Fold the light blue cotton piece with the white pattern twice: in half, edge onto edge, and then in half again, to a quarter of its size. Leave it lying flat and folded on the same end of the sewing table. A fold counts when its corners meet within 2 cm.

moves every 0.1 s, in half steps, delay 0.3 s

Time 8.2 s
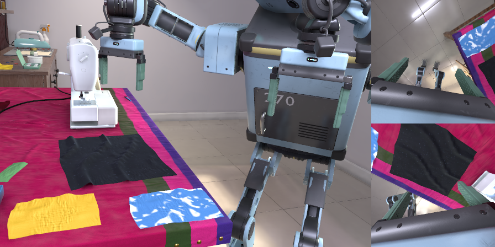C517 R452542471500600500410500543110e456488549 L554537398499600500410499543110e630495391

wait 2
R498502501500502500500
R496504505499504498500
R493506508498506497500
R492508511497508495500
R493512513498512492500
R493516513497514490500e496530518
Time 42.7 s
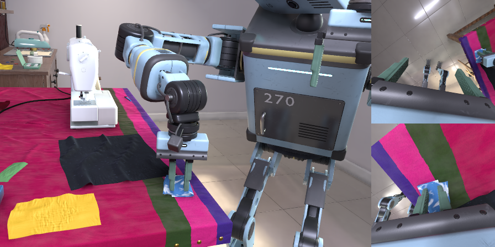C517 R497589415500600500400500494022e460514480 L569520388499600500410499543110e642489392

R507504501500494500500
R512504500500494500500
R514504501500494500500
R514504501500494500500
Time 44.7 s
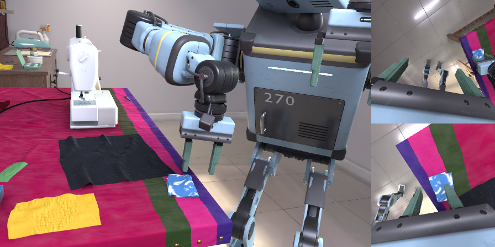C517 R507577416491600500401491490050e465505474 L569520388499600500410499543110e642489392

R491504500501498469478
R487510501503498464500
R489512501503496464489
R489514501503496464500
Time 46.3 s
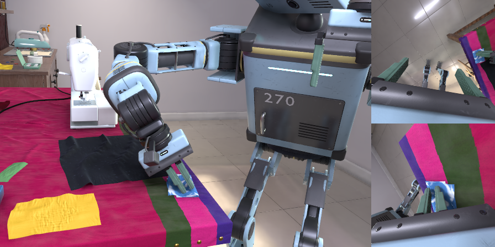C517 R503588416553584507417554487011e457526486 L569520388499600500410499543110e642489392

R514504504
R514504504
R514504504
hold
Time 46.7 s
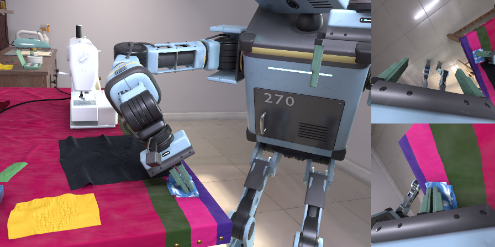C517 R504589416553585508416553487003e457526485 L569520388499600500410499543110e642489392

hold
hold
R504504503499500514500
R505506504496502530500
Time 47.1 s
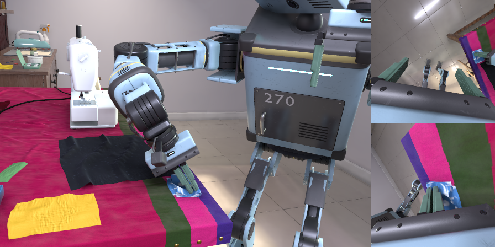C517 R506589417552585507416553487003e457526485 L569520388499600500410499543110e642489392

R505508504495500537500e505462488
R502508503495500537500e510462481
R503508501495500537500
R504510503495500537500
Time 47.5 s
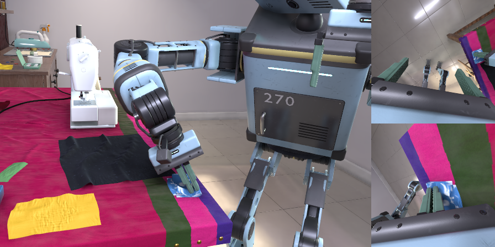C517 R506589417543590506411544487003e457524484 L569520388499600500410499543110e642489392

R502510503495500537500
R501510502494500535500
R501508502498500524500
R501506502500500512500
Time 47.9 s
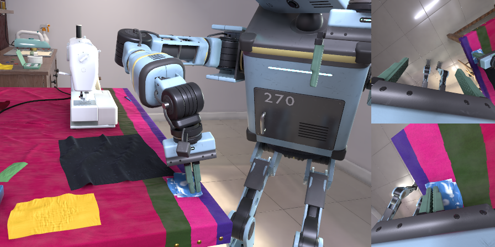C517 R507590417520598503403521486003e460516480 L569520388499600500410499543110e642489392

R499498503
R501488502501500502517
R508470502499500503500e505474497
R518456504498500505538e507466496
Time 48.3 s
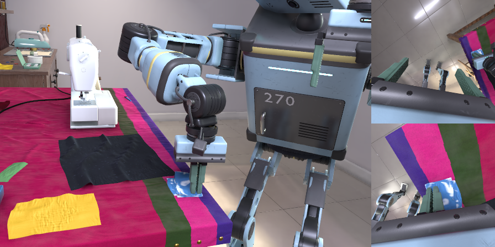C517 R507590417499600500401499486003e463513476 L569520388499600500410499543110e642489392

R525454504499500507500
R527460503499500510500
R517476502
R507492501500500504500
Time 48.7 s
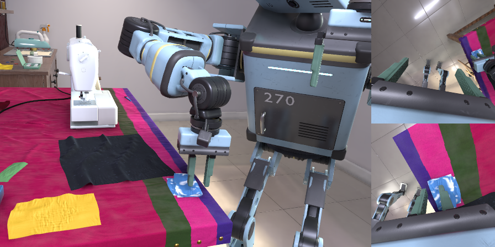C517 R509585418496600499401496486034e464508475 L569520388499600500410499543110e642489392

hold
hold
R530474497499500507513
R560446492500500516526
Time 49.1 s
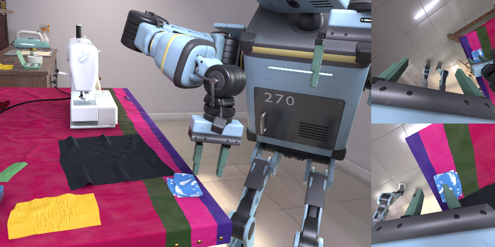C517 R513579418491600499401491486045e466505473 L569520388499600500410499543110e642489392

R573436491500500521500e571446447
R569440491500500521518
R560446492501500518500
R549456493501500513500
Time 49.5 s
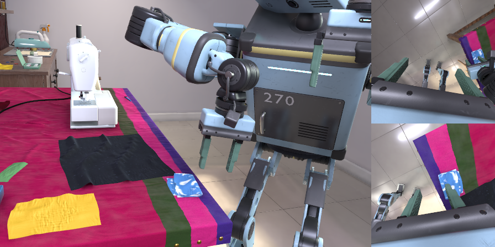C517 R519573417485599498402485486062e472501468 L569520388499600500410499543110e642489392

R529474498500500509500
R509492500
hold
hold
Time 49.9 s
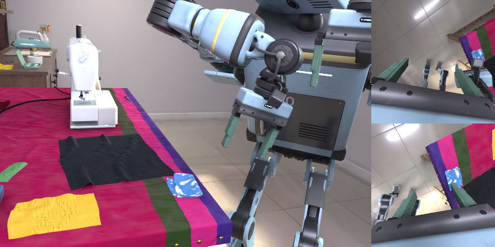C517 R532562416473596499405473486080e486491459 L569520388499600500410499543110e642489392

R472518520500500488487
R445534540502498476471
R430542546503496469500e398536576
R432542543503496469472 L498500501
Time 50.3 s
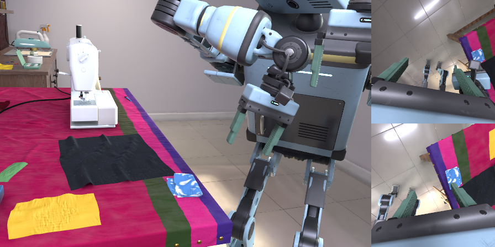C517 R534560416471596499405471486080e488491458 L569520388499600500410499543110e642489392

R441540538505498468500
R443540534504498466481
R449540528504498466500
R460540522504496466488
